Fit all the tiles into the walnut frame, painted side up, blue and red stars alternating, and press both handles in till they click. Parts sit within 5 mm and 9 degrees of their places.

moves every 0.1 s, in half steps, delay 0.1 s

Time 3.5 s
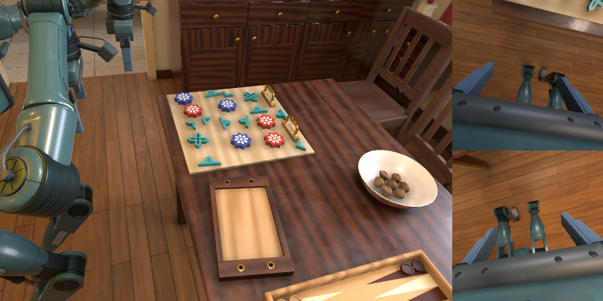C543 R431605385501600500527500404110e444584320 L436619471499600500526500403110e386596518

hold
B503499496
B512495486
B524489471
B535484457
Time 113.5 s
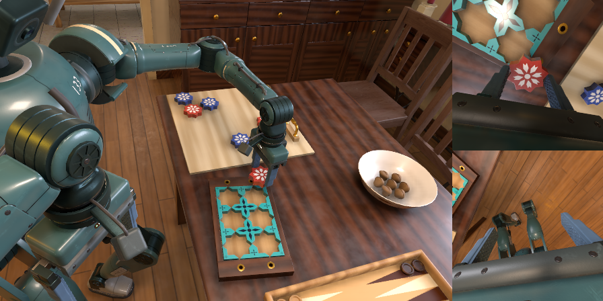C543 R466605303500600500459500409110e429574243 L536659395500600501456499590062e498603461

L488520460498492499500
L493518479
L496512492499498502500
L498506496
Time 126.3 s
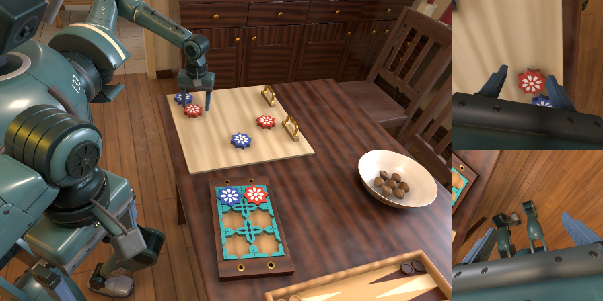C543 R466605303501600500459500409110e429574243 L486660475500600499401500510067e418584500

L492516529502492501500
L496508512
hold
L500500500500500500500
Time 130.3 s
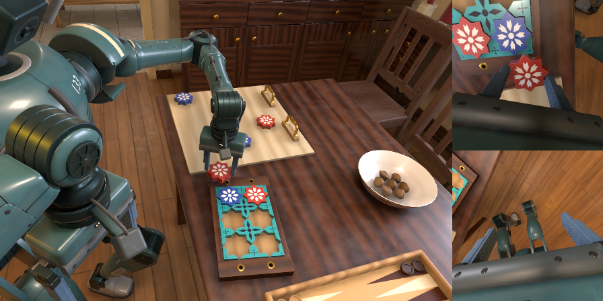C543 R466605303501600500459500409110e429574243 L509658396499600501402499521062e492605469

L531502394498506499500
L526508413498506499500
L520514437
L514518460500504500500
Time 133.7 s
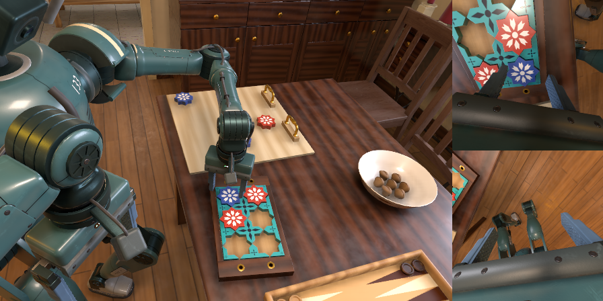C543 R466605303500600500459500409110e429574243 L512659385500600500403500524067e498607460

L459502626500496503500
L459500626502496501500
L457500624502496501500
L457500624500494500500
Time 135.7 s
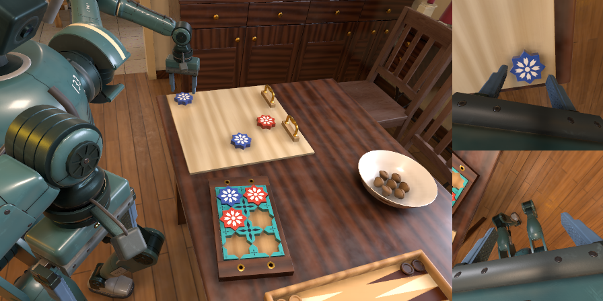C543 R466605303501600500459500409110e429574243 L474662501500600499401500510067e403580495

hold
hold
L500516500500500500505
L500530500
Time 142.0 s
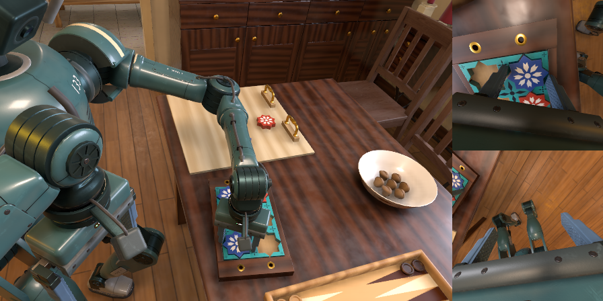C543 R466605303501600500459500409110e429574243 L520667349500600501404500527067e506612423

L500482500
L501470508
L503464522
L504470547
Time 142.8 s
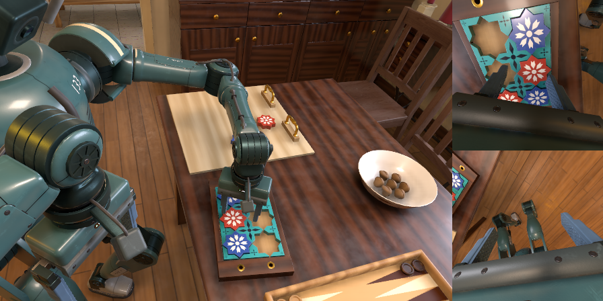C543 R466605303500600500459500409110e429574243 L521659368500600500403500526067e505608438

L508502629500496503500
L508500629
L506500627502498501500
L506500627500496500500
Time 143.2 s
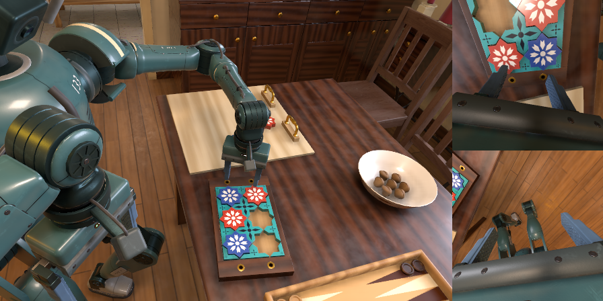C543 R466605303501600500459500409110e429574243 L523659395500600500403500523067e496607463

L508500629500496500500
L509500627
L507500626502496501500
L508502619
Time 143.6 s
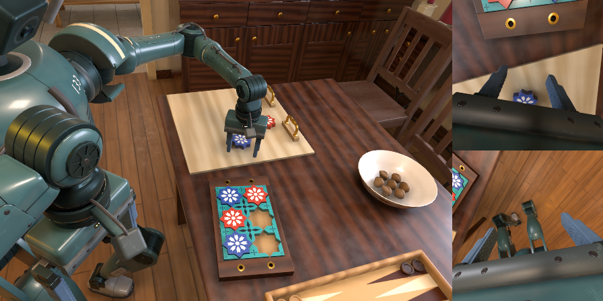C543 R466605303500600500459500409110e429574243 L524659423499600500402500521067e481603482

L506508605
L503514579501498498500
L503516551
L503516528
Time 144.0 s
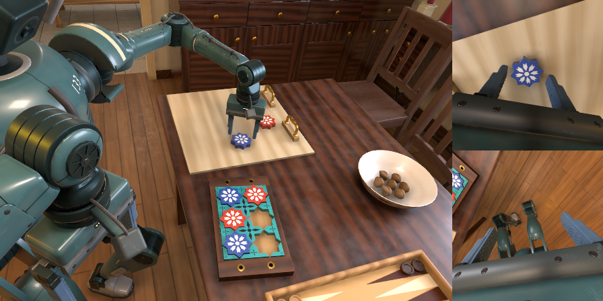C543 R466605303501600500459500409110e429574243 L526661443500600500402500519067e469600491

L501508511
hold
hold
L500500500
L500504500500500500505
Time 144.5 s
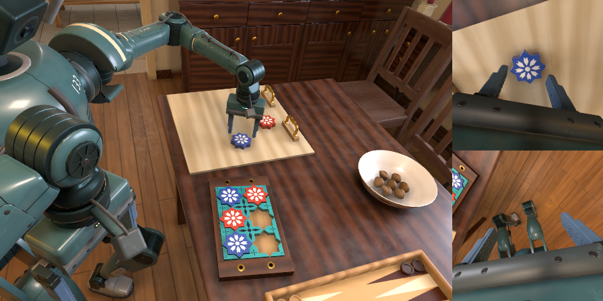C543 R466605303501600500459500409110e429574243 L526663446500600500402500519067e467600492

L500516500
L500530500
L500532500
L500522500
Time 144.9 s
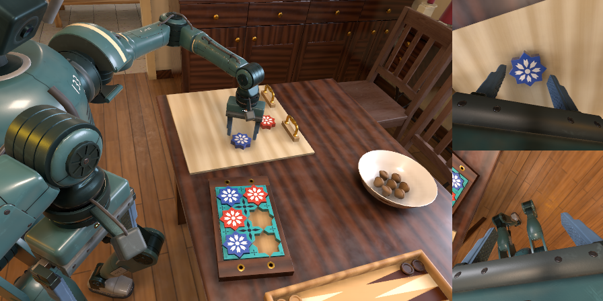C543 R466605303501600500459500409110e429574243 L526666446500600500402500519072e467601492

L500512500
L500504500
hold
hold
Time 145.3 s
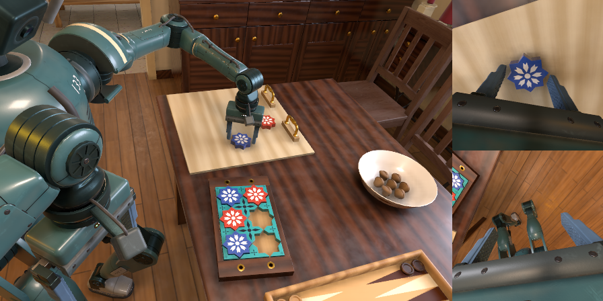C543 R466605303501600500459500409110e429574243 L526669446500600500402500519072e468602492

L500500500500500500485
hold
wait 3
L500500500500500500492
L500492500
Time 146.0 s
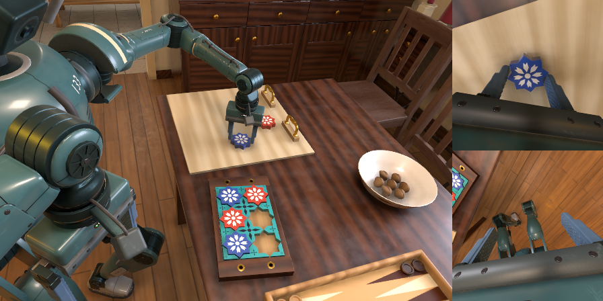C543 R466605303501600500459500409110e429574243 L526669446500600500402500519062e468601492

L500480500
L501468493
L502462478
L506462454e527494486
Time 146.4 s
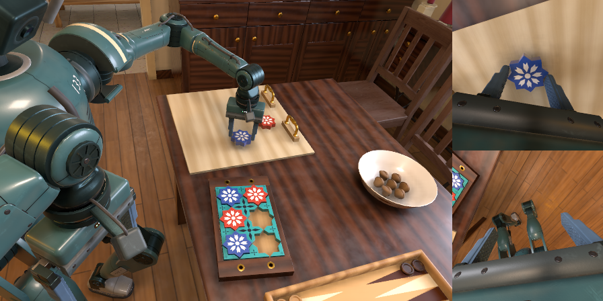C543 R466605303501600500459500409110e429574243 L526664444500600500402500519062e467601492

L510466429500502500500
L512474408500504500500
L516488390499504502500
L518498381499504502500
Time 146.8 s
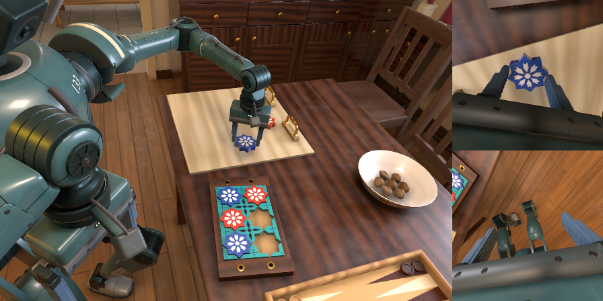C543 R466605303501600500459500409110e429574243 L528658428500600500402500521062e476601486

L516500377500504500500
L516500377501504498500e570510415
L516500377498504499500e563506412
L515498379498504499500e557506402
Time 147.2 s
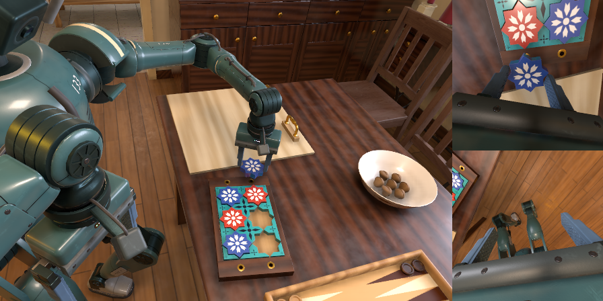C543 R466605303500600500459500409110e429574243 L532658401499600501403499523062e492605469

L514498383500504500500e548506401
L514504396e537504409
L513510413498502499500
L510512436498502499500
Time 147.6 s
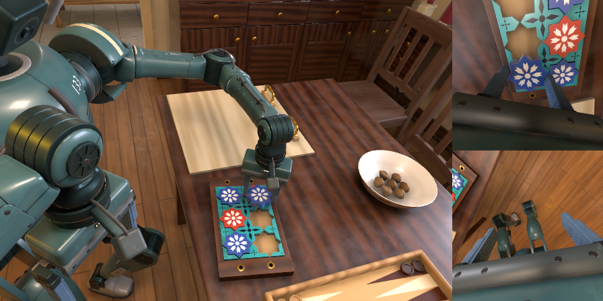C543 R466605303501600500459500409110e429574243 L535659378499600501403499526062e503606448

L505516458
L503516477
L502514491
L500508497
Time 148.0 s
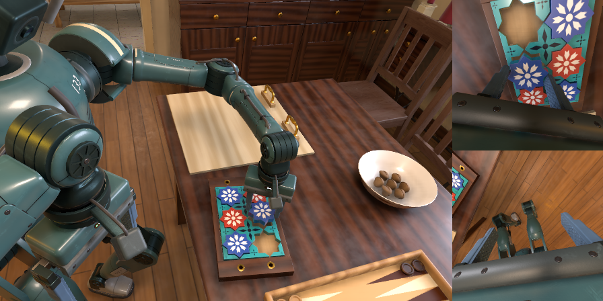C543 R466605303500600500459500409110e429574243 L536662369499600500404499526062e505608438

hold
hold
hold
L500502500500502500500
L500508500
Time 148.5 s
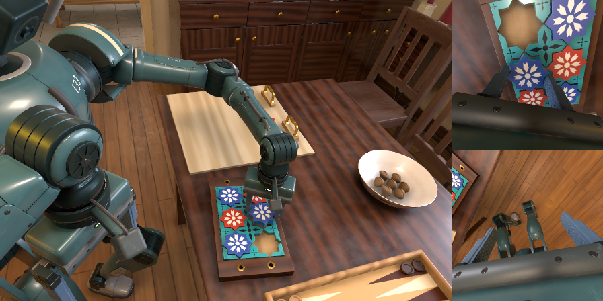C543 R466605303500600500459500409110e429574243 L536663369499600500404499527062e505608438

L500514500500502500500
L502516501
L502516501
L500516500
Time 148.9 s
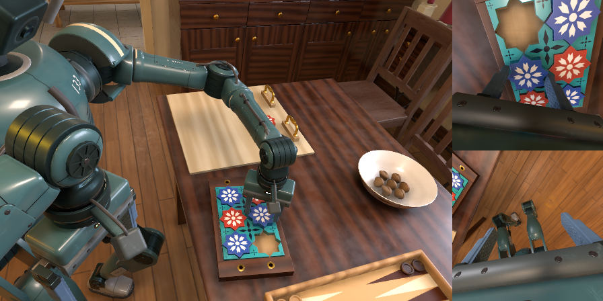C543 R466605303500600500459500409110e429574243 L536666369499600500404499528062e505610438

hold
hold
hold
L500500500500500500514
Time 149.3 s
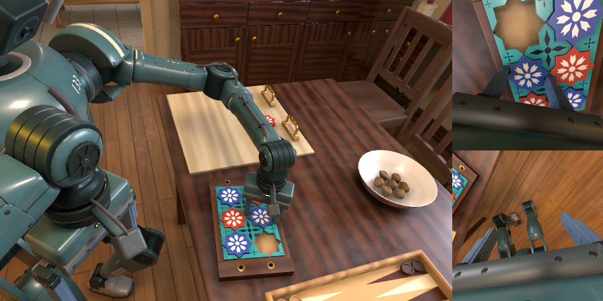C543 R466605303501600500459500409110e429574243 L536667369500600500404500528062e505611438

L500500500500500500505
hold
hold
L500494500
L500482500
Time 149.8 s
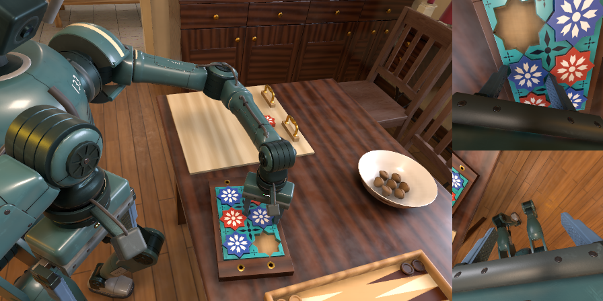C543 R466605303501600500459500409110e429574243 L536667369500600500404500528067e505611438

L501470508
L503464522500498500500
L505468545500496500500
L508480567500494500500
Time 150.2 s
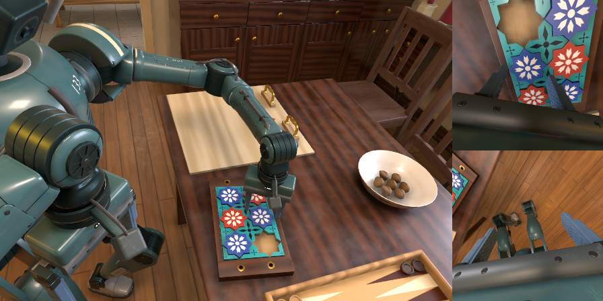C543 R466605303500600500459500409110e429574243 L536662371500600500404500527067e505608440

L512490591500494500500
L514498611500492500500e471490582
L515500619502492501500e463488585
L514500621502492501500e458486582
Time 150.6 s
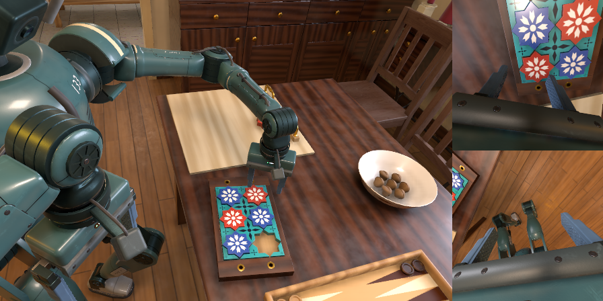C543 R466605303500600500459500409110e429574243 L538659390500600500403500523067e500606455

L514500621500490500500
L517500621500490500500
L517500621500492500500
L517500621500492500500
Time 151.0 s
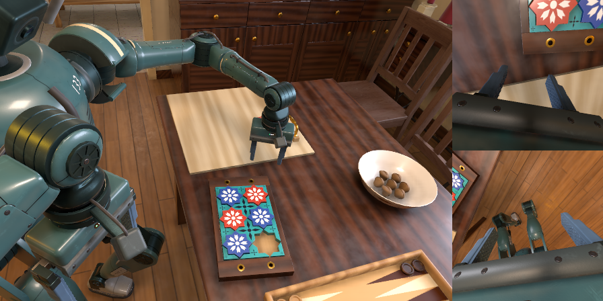C543 R466605303501600500459500409110e429574243 L542659416500600500401500516067e491604472

L515500619500490500500
L514500621502490501500
L515500622502492501500
L517500621500492500500
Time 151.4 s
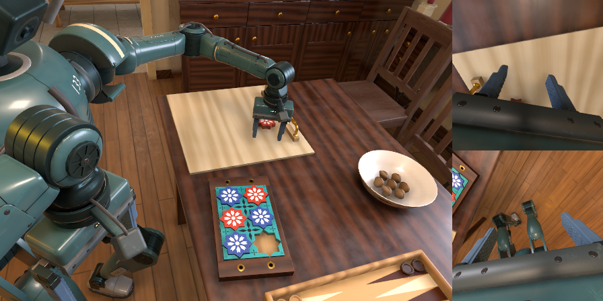C543 R466605303501600500459500409110e429574243 L545659442499600500400499509067e481603482

L514504611501492498500
L511508598501492498500e487490513
L510512574500494500500
L507516549500496500500
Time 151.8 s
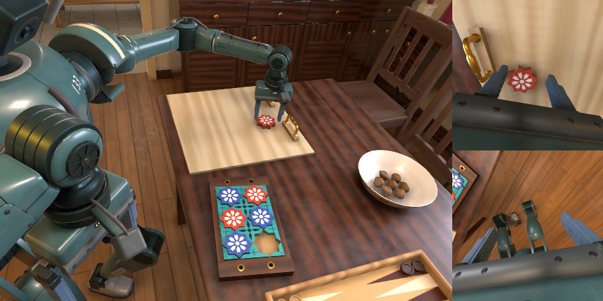C543 R466605303501600500459500409110e429574243 L548660466499600500400499504067e476601486

L504516527
L501508511
hold
hold
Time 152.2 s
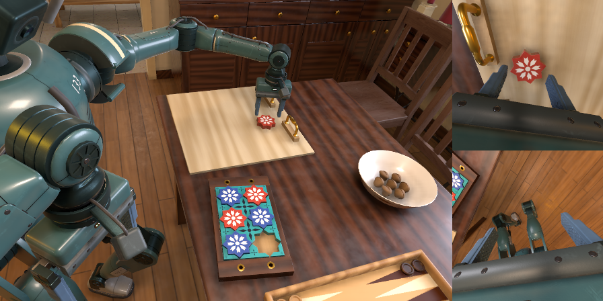C543 R466605303501600500459500409110e429574243 L549663473499600499400499502067e476601486

hold
hold
L500516500500498500506
L500532500
L500534500
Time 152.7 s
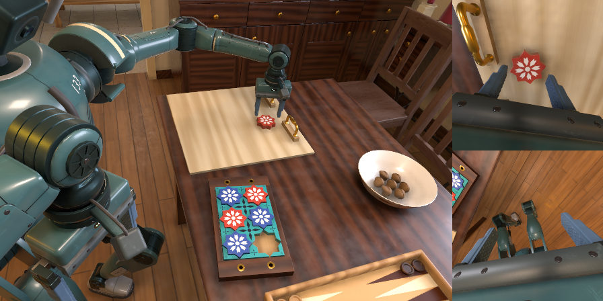C543 R466605303501600500459500409110e429574243 L549664473499600500400499501071e476602486

L500524500
hold
hold
hold
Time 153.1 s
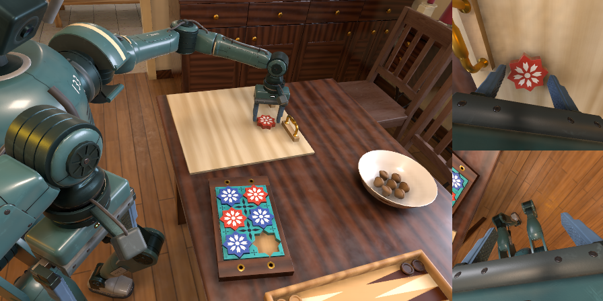C543 R466605303501600500459500409110e429574243 L549669473499600500400499501073e476603486

L500500500500500500484
hold
hold
hold
hold
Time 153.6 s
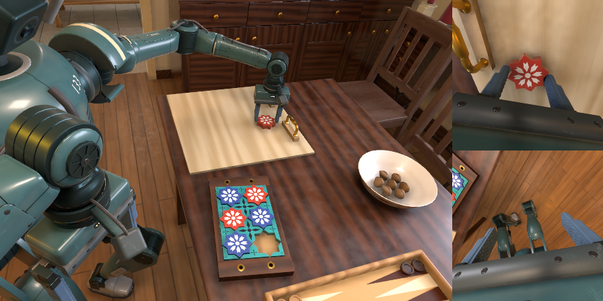C543 R466605303501600500459500409110e429574243 L549669473499600500400499501063e476603486

hold
L500494500500500500492
L500480500
L499468492
L499462476501502498500
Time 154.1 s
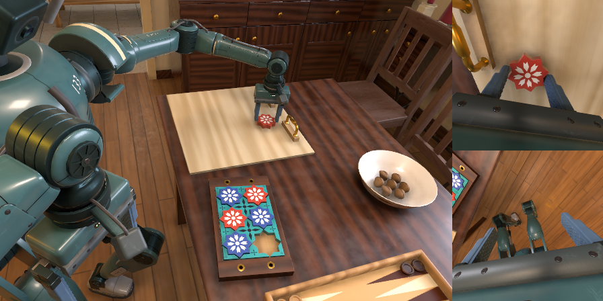C543 R466605303500600500459500409110e429574243 L549667473499600500400499501062e476603486

L496462453500504500500
L495464427500504500500
L492474401500506500500
L488488383502508501500
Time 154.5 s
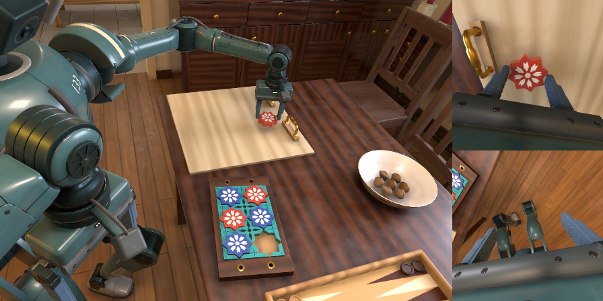C543 R466605303500600500459500409110e429574243 L548660464500600500400500503062e476601486

L488498373499508502500e538502469
L491500370499508502500
L490500372500508500500
L488500370500508500500
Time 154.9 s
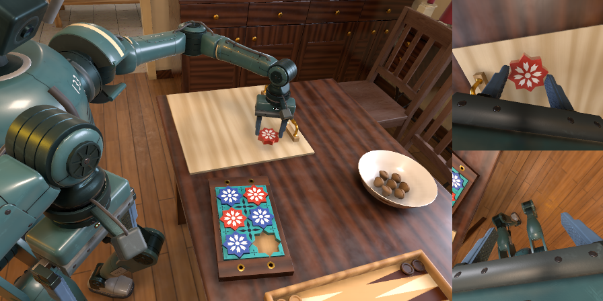C543 R466605303500600500459500409110e429574243 L546658437499600500400499509062e484602479

L487500372498508499500
L488500373498508499500
L488500370500508500500e549506422
L488498370499508502500e549502413
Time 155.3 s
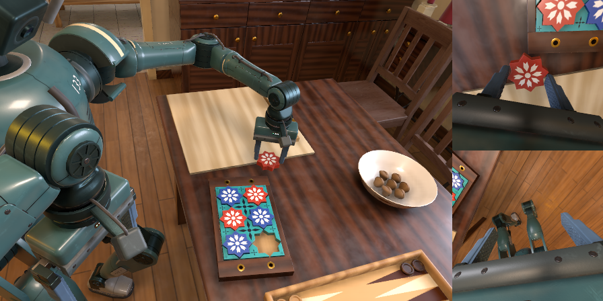C543 R466605303500600500459500409110e429574243 L543658410500600500401500515062e494605467

L488498373500508500500e541500413
L488500373500508500500
L490500374498508499500
L490500374498508499500
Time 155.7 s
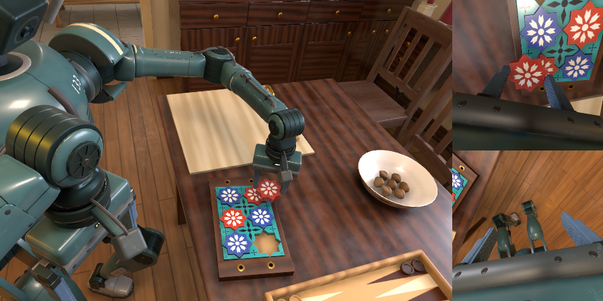C543 R466605303500600500459500409110e429574243 L541658382499600501402499521062e504606447

L490502387498506499500
L491508409500504500500
L494514434500504500500
L495516458
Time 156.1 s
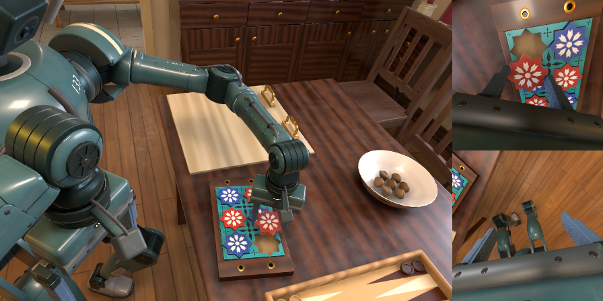C543 R466605303501600500459500409110e429574243 L538659358499600501403499525062e507607426

L497516478498502499500
L500512490
L500508497
hold
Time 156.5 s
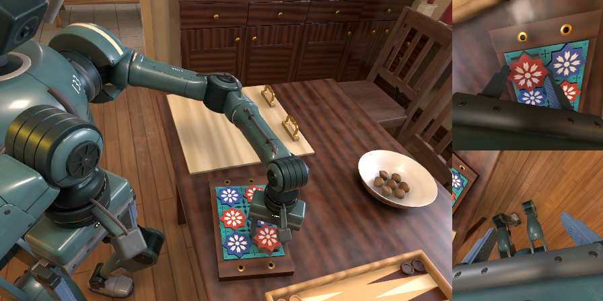C543 R466605303501600500459500409110e429574243 L538662352500600500404500527062e506608420

L500500500
hold
hold
L500502500499500502500
L502506501
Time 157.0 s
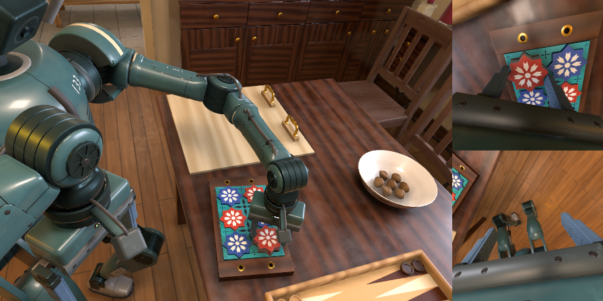C543 R466605303500600500459500409110e429574243 L538663351500600500404500527062e506609420

L502512501497498500500
L500516500
L500518500e500502500
L500516500
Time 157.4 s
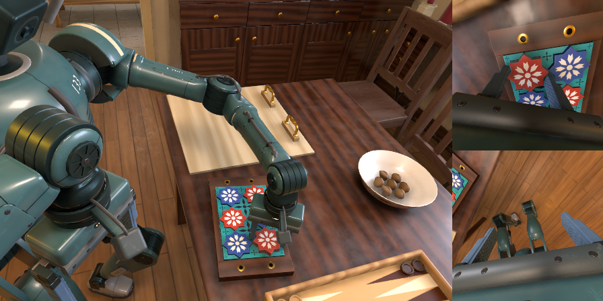C543 R466605303500600500459500409110e429574243 L538666351499600499403500526062e506610420

L500508500
hold
hold
L500502500500500500515
L500502500500500500505
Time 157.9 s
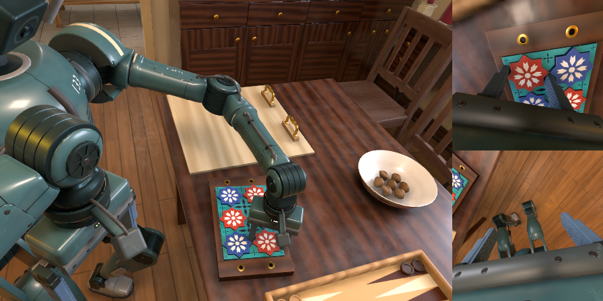C543 R466605303501600500459500409110e429574243 L538667351499600499403500526062e506610420

hold
hold
L500492500
L500480500
